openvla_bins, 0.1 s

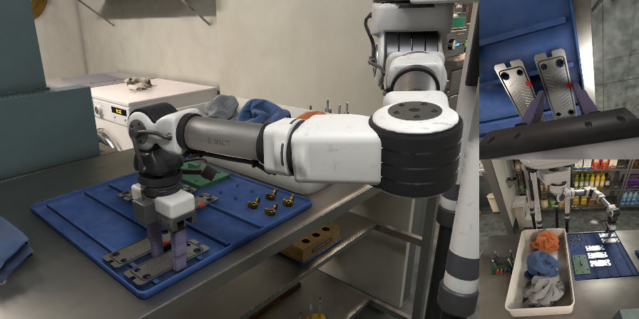R -121 161 694, 3 94 33, 71 21 -67, 54. Base. Camera 403, -3 -94 -33

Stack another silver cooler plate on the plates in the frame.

128 128 128 128 128 128 88 128 128 128
